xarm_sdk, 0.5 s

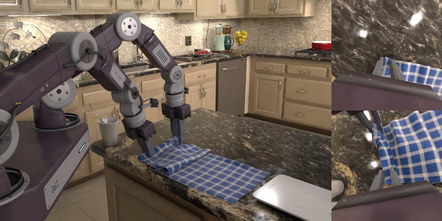R 314 335 25, 20 37 -91, 72 -68 -12, 22. L 424 458 24, 8 8 -99, 70 -71 0, 22. Camera 409 -694 480, -3 96 -28, 100 2 -3
right.set_servo_cartesian([313.9, 335.1, 25.5, -172.5, -24.0, 43.3])
right.set_gripper_position(172)
left.set_servo_cartesian([423.8, 458.3, 23.8, -179.9, -6.4, 44.8])
left.set_gripper_position(172)

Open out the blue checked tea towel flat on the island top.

right.set_servo_cartesian([276.5, 373.6, 36.1, -172.5, -24.0, 43.4])
left.set_servo_cartesian([387.5, 496.9, 33.5, -179.8, -6.5, 44.8])
left.set_gripper_position(170)
